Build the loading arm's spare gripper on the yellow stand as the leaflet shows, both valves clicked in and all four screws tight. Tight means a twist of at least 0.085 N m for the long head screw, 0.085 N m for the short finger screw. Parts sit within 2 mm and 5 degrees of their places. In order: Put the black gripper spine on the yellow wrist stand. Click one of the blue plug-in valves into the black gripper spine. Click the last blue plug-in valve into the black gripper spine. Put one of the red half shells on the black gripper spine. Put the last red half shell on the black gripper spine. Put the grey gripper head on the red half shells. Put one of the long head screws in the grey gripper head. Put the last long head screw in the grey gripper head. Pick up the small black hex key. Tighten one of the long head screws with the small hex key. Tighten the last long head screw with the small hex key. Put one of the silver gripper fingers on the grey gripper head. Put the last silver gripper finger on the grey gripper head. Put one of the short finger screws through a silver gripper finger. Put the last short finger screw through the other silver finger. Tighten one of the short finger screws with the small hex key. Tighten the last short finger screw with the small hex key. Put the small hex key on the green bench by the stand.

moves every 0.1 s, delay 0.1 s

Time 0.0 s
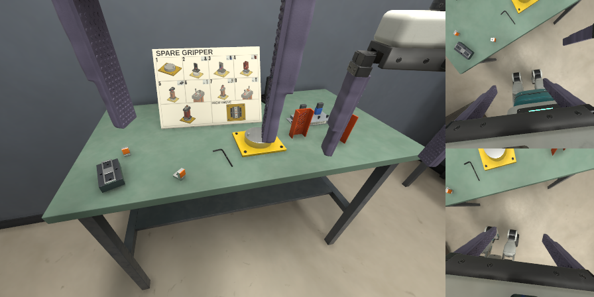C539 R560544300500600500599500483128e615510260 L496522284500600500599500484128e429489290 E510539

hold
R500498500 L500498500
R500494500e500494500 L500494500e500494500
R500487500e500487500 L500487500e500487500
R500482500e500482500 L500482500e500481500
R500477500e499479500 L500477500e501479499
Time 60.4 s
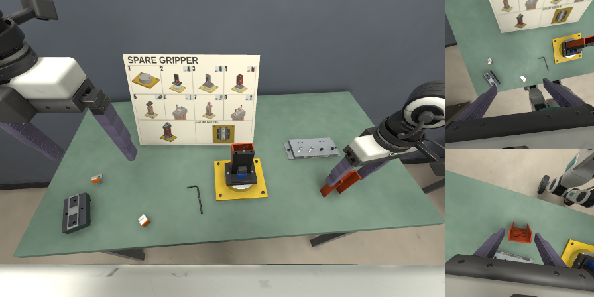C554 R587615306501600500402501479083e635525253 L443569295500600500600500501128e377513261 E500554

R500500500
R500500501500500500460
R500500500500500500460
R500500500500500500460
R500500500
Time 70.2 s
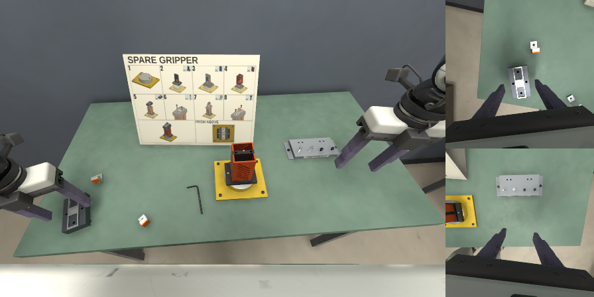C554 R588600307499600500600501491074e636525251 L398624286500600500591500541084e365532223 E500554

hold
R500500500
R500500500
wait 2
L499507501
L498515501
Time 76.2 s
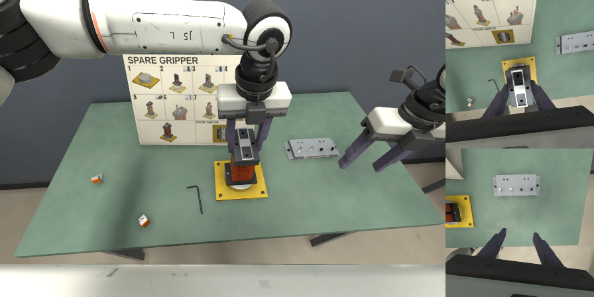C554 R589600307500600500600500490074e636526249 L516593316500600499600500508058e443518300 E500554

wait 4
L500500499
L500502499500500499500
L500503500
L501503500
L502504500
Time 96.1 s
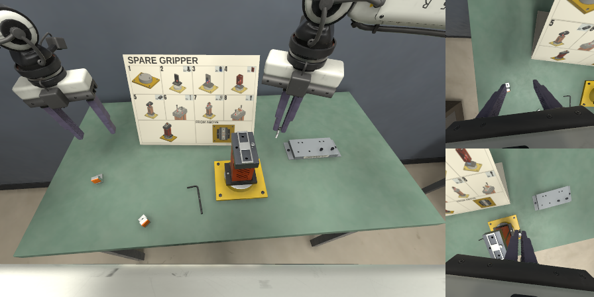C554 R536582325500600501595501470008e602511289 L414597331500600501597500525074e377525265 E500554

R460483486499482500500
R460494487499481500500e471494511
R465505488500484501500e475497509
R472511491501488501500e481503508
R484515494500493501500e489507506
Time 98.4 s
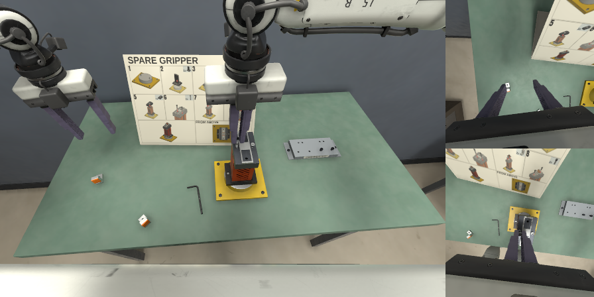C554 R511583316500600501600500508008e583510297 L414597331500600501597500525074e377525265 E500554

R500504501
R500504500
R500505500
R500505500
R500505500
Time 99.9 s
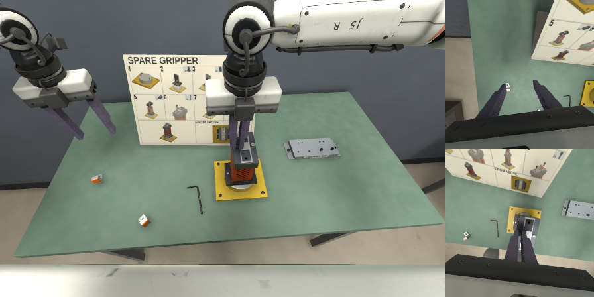C554 R511589315500600501600500507008e583513298 L414597331500600501597500525074e377525265 E500554

hold
hold
hold
R500500501500500500517
hold
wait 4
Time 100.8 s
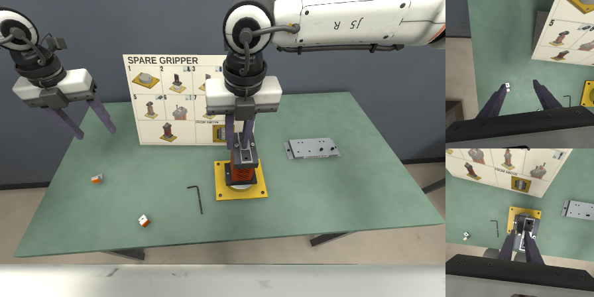C554 R511589316500600501600500507025e583513297 L414597331500600501597500525074e377525265 E500554

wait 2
R498491499500504500500
R496484497500509500500
R493487495500519500500
R491494493500529500504
R490498492500533500500
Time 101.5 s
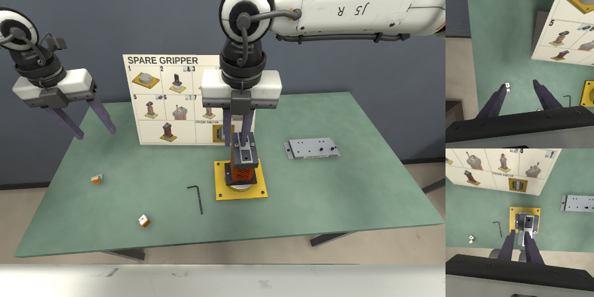C554 R509585315500600501600500492025e582511297 L414597331500600501597500525074e377525266 E500554

R490500491500534500500
R490501491500534500500e491491499
R490502491500534500500
R490503492500535501500
R490504492500535501500
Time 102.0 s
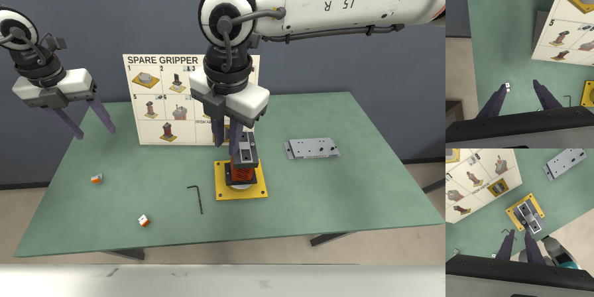C554 R504584310501600501575500434029e577506297 L414597331500600501597500525074e377525265 E500554

R490509492500534500500
R490515491500534500503
R490520491500534500500
R489522491500534501500e486500502
R489522491500534501500
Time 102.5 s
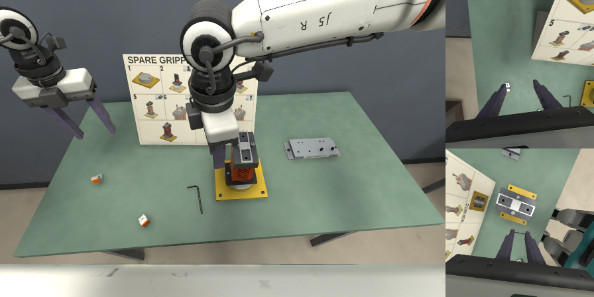C554 R498591305501600501520500402029e570506298 L414597331500600501597500525074e377525265 E500554

R489521491501534500496
R490522490500535500500
R491523491500535501500
R492523492500534501506
R491522492500534500500
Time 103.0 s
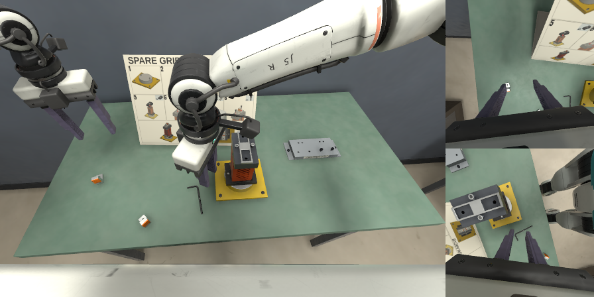C554 R493604300501600500456501410032e562508299 L414597331500600501597500525074e377525265 E500554

R490521493500534500500
R490522492501534500500
R489526491501533501500e480506499
R490531491500531501500
R494532493500523500500
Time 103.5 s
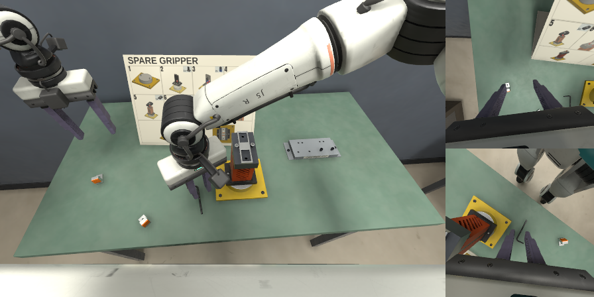C554 R487616296501600500411501454028e552511299 L414597331500600501597500525074e377525265 E500554

R497530496500514500500
R499525499500507501500
R500520501
R500511501
hold
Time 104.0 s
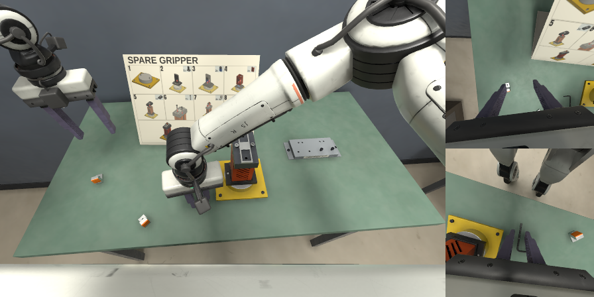C554 R485631294500600499403500477028e546520300 L414597331500600501597500525074e377525265 E500554

hold
hold
hold
R499505500
R498509500e498511501
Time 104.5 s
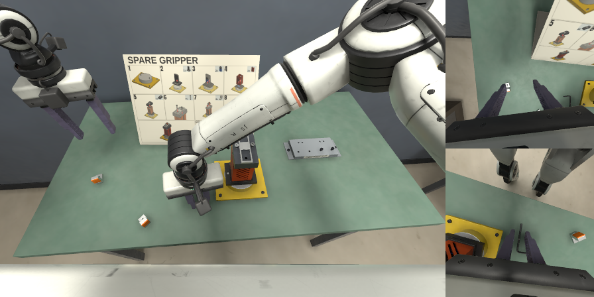C554 R485632294500600500403500477028e546520300 L414597331500600501597500525074e377525265 E500554

R498510501500500499500e501516502
R499508501e500512501
R500505501e502508501
R500502500e500502500
hold
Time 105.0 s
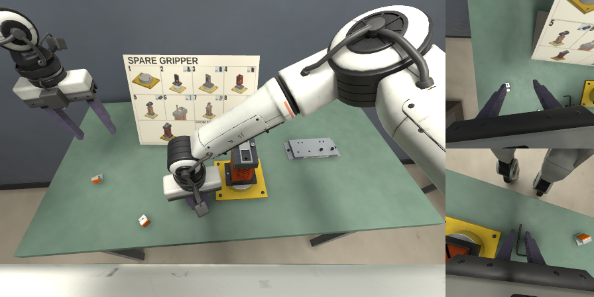C554 R485637295501600499403501477028e546527300 L414597331500600501597500525074e377526265 E500554

R500501500500499500472
hold
R500501500500500500500
hold
hold
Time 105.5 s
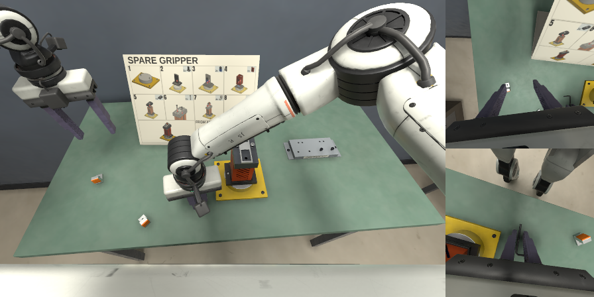C554 R485636295500600500403500477007e546526300 L414597331500600501597500525074e377525266 E500554

hold
R500499500
R500491500
R500483499
R500482499
R500485499
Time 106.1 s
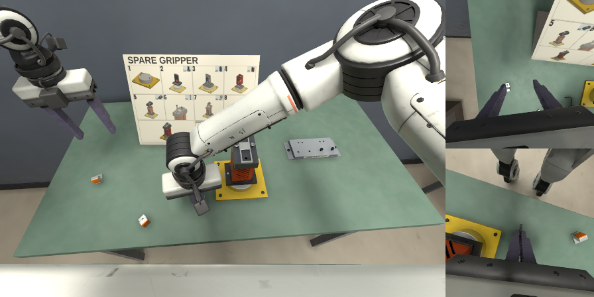C554 R485632295501600500403501477004e547523300 L414597331500600501597500525074e377525265 E500554

R499491499
hold
hold
hold
R500489502500499501500 L510496499500501497496
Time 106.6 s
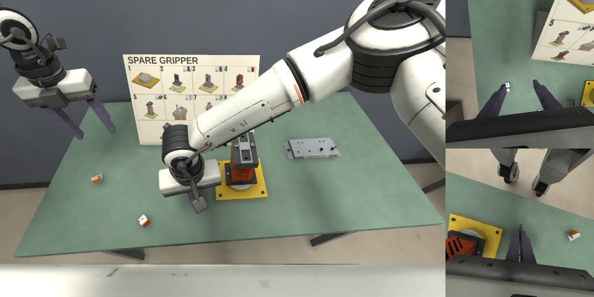C554 R485628294501600500403501477004e548521300 L414597331500600501597500525074e377525265 E500554

R499477505501496503500 L522490498501503494489
R498468510501490507500 L532485498501504491500
R496465514502485512500 L539482498501505489480
R494470520503480516500 L543480499502506488500
R494476522504477518500 L545478498502506487492
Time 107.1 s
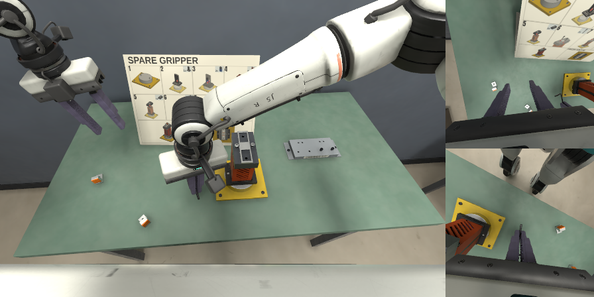C554 R483614299487599501409488460004e557514300 L429590330515599502597485518054e378525266 E500554

R495479522505476519500 L545477498501506487500
R496479522507477519500 L544477499501507487492e506496508
R496480521509478519500 L543476500501507487500e507495509
R495481521511478519500 L542475499502506487495e507498509
R494483522513479519500 L538479498501504489500e505499506
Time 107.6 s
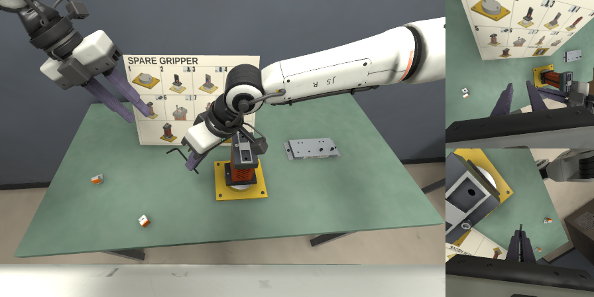C554 R480603311453588500443470424004e581520299 L453577330538593502592462506032e380523270 E500554

R494483523515480519500 L533485497501504491500
R494482523517482519500 L525489498501503493500
R495481523518483519500 L518493499500502495500
R495482523518484518500 L509497499500501497500
R496484522517486517500 L502499500500501499503
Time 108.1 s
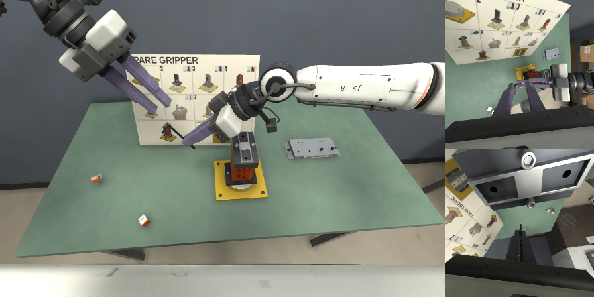C554 R477592323425566502483483403004e596535295 L468570329550587501587450500032e383523274 E500554

R497487516514489514500
R498490511510492510500
R499494505506495505500 L500500500500500500495
R499498501
hold
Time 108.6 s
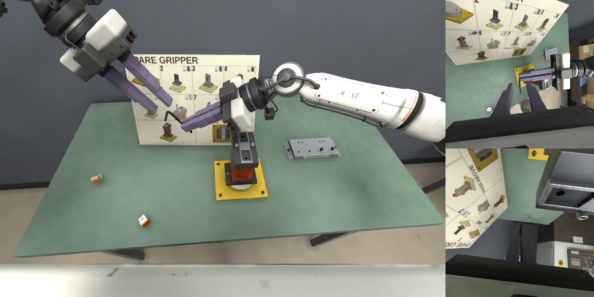C554 R476587330414551500501500400004e599549291 L468570329550587501587450500035e384523274 E500554

L500500500500500500505
hold
hold
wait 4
L502509500500499499500
L505517501
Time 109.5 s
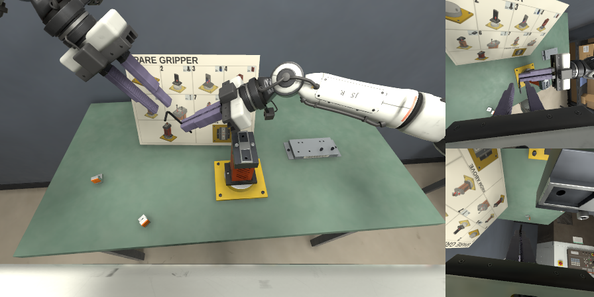C554 R476587330414551500501500400004e599549291 L468570329550586501586450500030e384523274 E500554

L508521500
L511520500
L511518499
L508514500
L504508500
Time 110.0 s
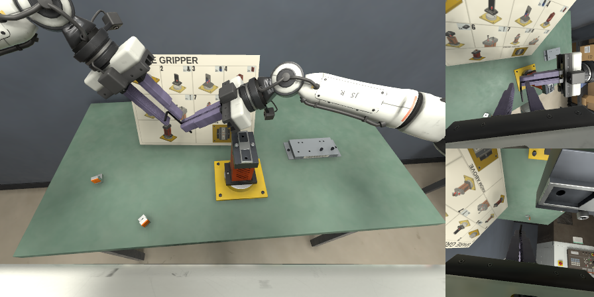C554 R476587330414551500501500400004e599549291 L473580329551586501586449500030e385527276 E500554

L501503500
hold
L500500500500500500470
hold
hold
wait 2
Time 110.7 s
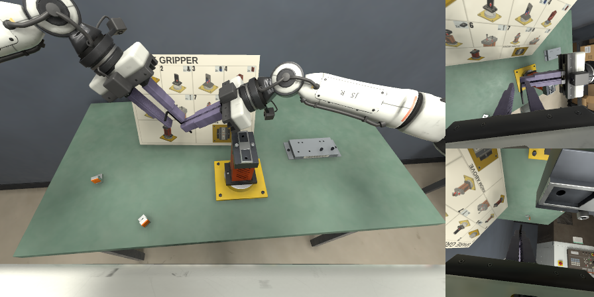C554 R476587330414551500501500400004e599549291 L473582329551586501586449500027e385528276 E500554

hold
hold
hold
R501499500500500500517
hold
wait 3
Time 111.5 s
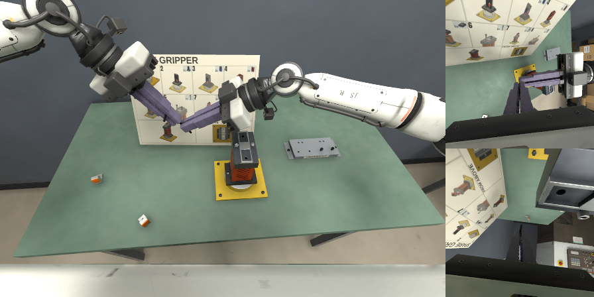C554 R476587330414551500501500400012e599549291 L474582329551586501586449500004e385528276 E500554

hold
R503498500
R509494499
R514491499
R516490500
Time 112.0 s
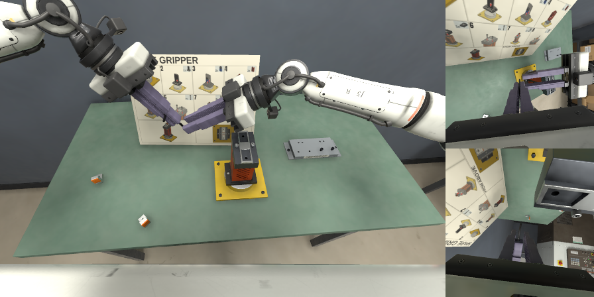C554 R479585329414551500500500400021e600548290 L473582329551586501586449500004e385528276 E500554

R514492501
R511494500
R508496499
hold
hold
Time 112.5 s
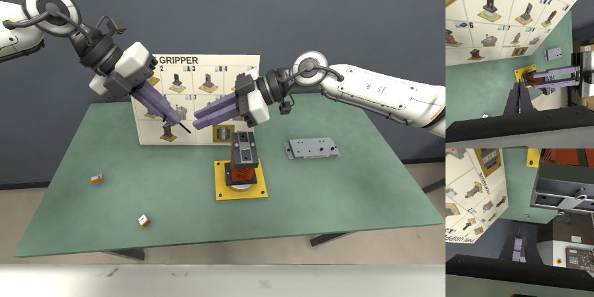C554 R485582329414551500500500400021e605547288 L473582329551586501586449500004e385528276 E500554

hold
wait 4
R512501501500500497500 L503498499495491501500
R526502502500500493500 L507496497490481503500e505488504
R541503502500500488500e518478491 L510494496486475504500
R550504501500500485500 L510494496485472504500
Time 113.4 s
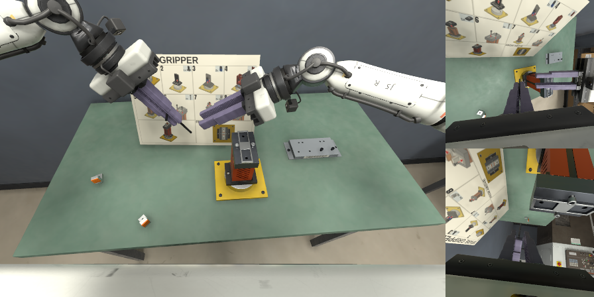C554 R490582330416555500500500400021e608544286 L475581329549587501586451516004e386525277 E500554

R556503502500500484500 L510495496485470504500
R558503501499500484500 L510496496485470504500
R557502501500500483500 L510495497485470503500
R556503500500500483500 L510496496486469504500
R556503501499499483500 L509496496487469504500
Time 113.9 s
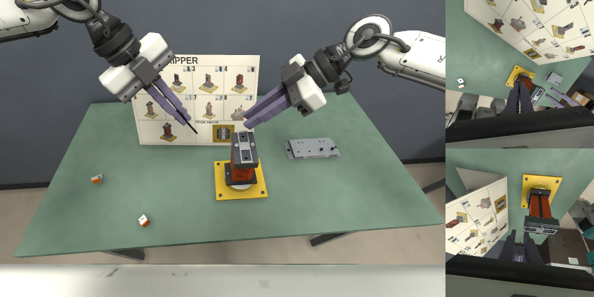C554 R520584331435576501500501400021e618534279 L480578327542591501564470571004e391519281 E500554

R557503501499499483500 L510496497487469504500
R556503501500500483500e508485490 L510497497487468504500
R555504501500500483500 L510497496488468504500
R556502501500500483500 L510497497489468504500
R557501502499500483500 L510498497489468504500e515485505
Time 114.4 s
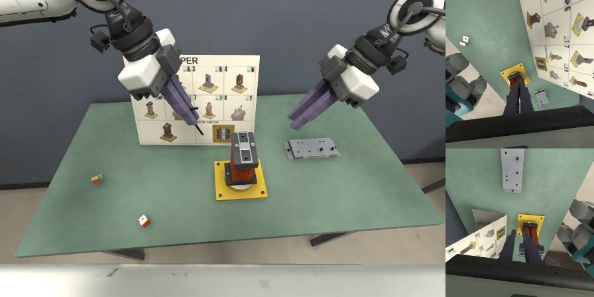C554 R550585331461592501500501400021e624527273 L486577325534594501513494599004e398512285 E500554

R556501502500500483500 L510497497489468503500e516483504
R554502500500500483500 L510496496490468503500
R548502500500500485500 L511496496491468504500
R541501501500500487500 L511497497491468504500
R531501501499500490500 L511497497491467504500
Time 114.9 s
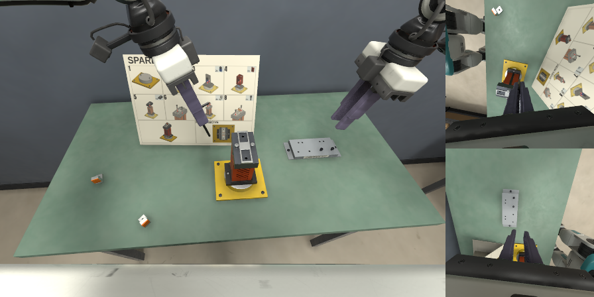C554 R579586332490600501500501400021e627524269 L491575323527596500454512588004e407504288 E500554

R522501501499500493500 L510496496492467504500
R511501501 L510496496493467504500
L510497496494467504500
R500500500 L510498496494467504500e520483499
L510497496494467504500e521483498
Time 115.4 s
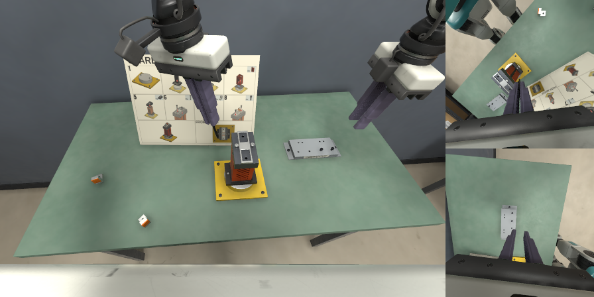C554 R590586333501600500500500400021e627524268 L497574321519598500411517542004e417496289 E500554

L510496496494466504500e521484497
L510496496495466504500
L510495496496467504500
L509496497497467504500
L509497496497467504500
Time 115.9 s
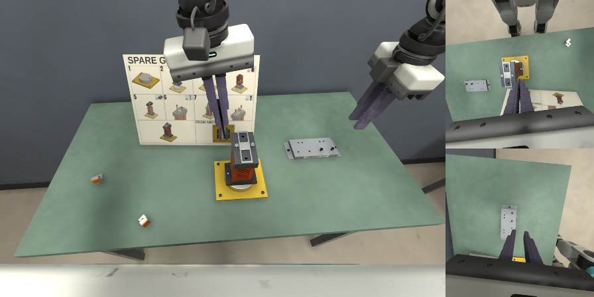C554 R590586332501600500500500400021e627524268 L502571319511599500403511480004e428488287 E500554

L510497496497466503500
L511497496498466504500
L510499496498467504500
L510501496499470504500
L508504498499474503500
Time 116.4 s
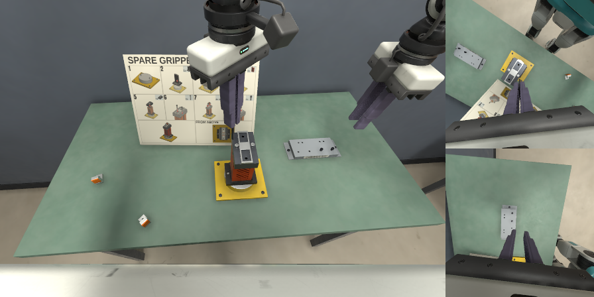C554 R589586333501600500500500400021e627524268 L507570317504600500434502425004e440482284 E500554

L505508499500483502500
L502511499500492500500
L500508499
hold
hold
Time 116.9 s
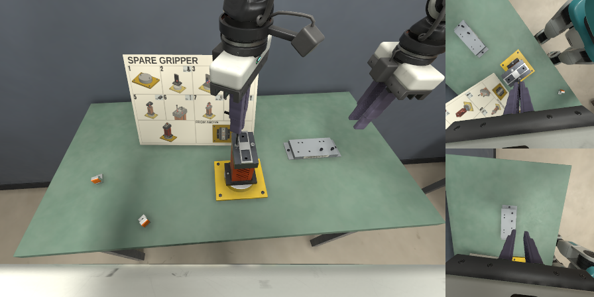C554 R589586333501600500501500400021e627524268 L510574316501600500456500410004e446481284 E500554

hold
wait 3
L500502501
L500503501
L500504501
L500503500500504501500
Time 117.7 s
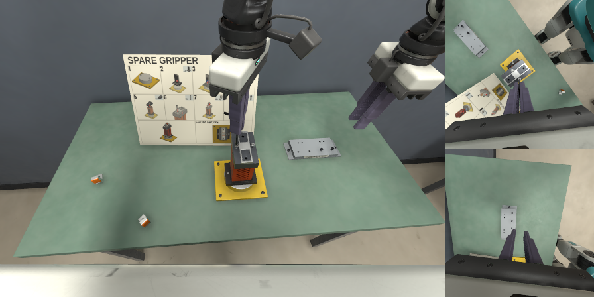C554 R589586332501600500500500400021e627524268 L510575316501600500456500410004e446481284 E500554

L501502500500522501500
L501502501500542500500
L501501501500551500500e493512509
L501501500500553500500
L501501500500553500500
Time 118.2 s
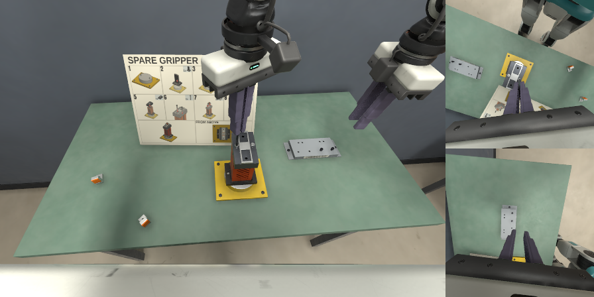C554 R590586332501600500500500400021e627524268 L510575316500600499412499453004e445486287 E500554

L501501501500553499500
L501501500499553499500
L502501500499553500500
L502501499500553500500e498511506
L502501499500553500500
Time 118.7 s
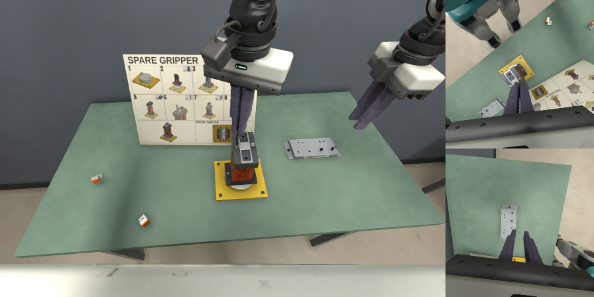C554 R589586332501600500500500400021e627524268 L511575317499600500413499549004e442493292 E500554

L501501499500552499500
L501500499499552499500
L501500499499553500500
L501500499500553500500
L501500498500553500500e497508503
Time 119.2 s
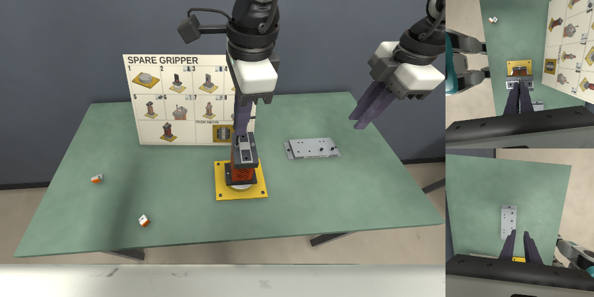C554 R589586332501600500500500400021e627524268 L512576316499600500493500600004e440500295 E500554

L501500498499553499500
L500500498499553500500
L500500499499553500500
L500500499500553500500
L499501499499552499500e495506502
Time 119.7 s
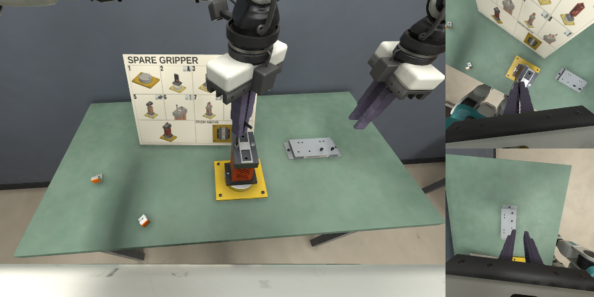C554 R589586332501600500500500400021e627524268 L512575315499600501580500559004e439505297 E500554

L499501500499552499500
L499501500500553500500
L499501500500553500500
L498501500500553500500
L498501500500553500500
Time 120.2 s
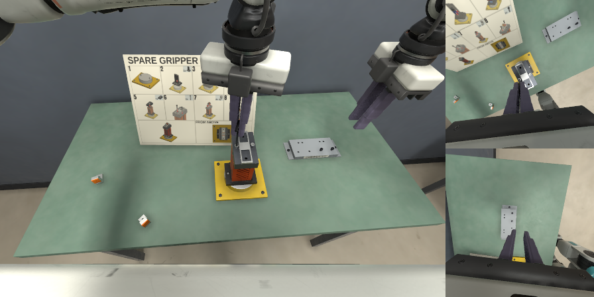C554 R589586333501600500501500400021e627524268 L511576315501600501594500465004e437510298 E500554

L499501501500549500500
L499501501500531501500
hold
L500501500
L500501500500500500500
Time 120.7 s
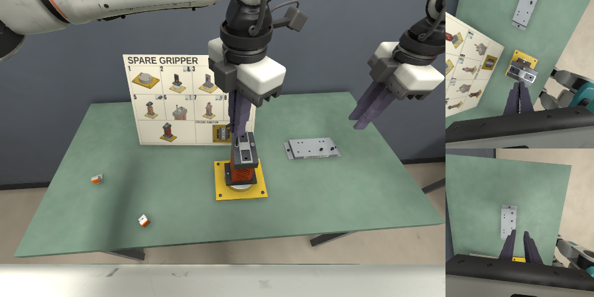C554 R589586333501600500500500400021e627524268 L510576315501600501560500420004e436513299 E500554

hold
hold
L500499500500497500500
L500497500500493500500
L500496500500491500500
L500496500500487500500
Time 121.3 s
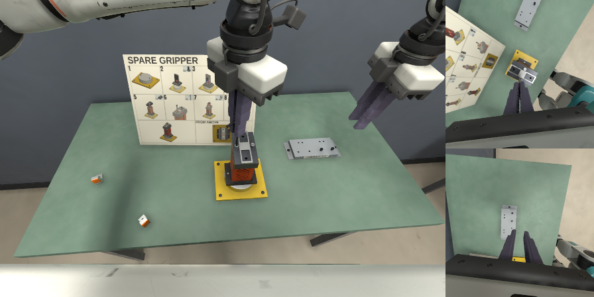C554 R589586332501600500500500400021e627524268 L510575315501600501565500424004e436513299 E500554

L501498499500472500500e502492498
L502499499500456500500
L501500499500449500500
L501500500500448500500
L501500500500447500500
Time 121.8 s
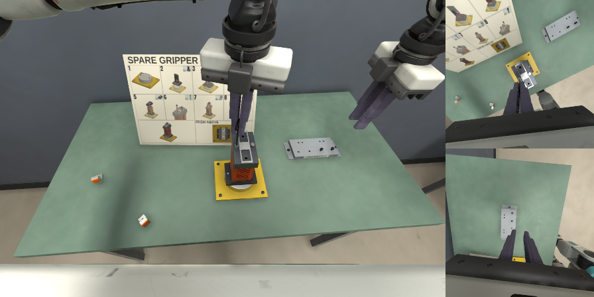C554 R589586332501600500500500400021e627524268 L511574315500600501599500483004e437509298 E500554

L502500500500447499500e502489497
L502500501500447499500
L501500501500447500500
L501500501500448500500
L501499501500448499500
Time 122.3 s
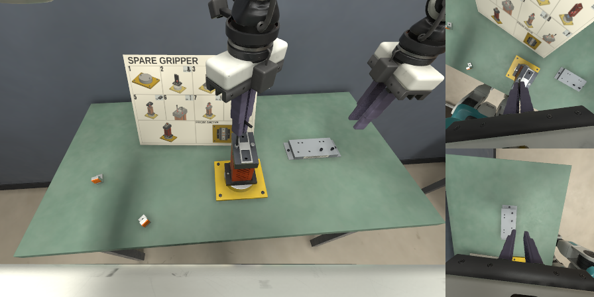C554 R589586333501600500500500400021e627524268 L512575315499600501568500574004e439504297 E500554

L500499501500447499500e502488495
L500500502500447500500
L500500502500447500500
L500500501500447500500
L500500501500447500500
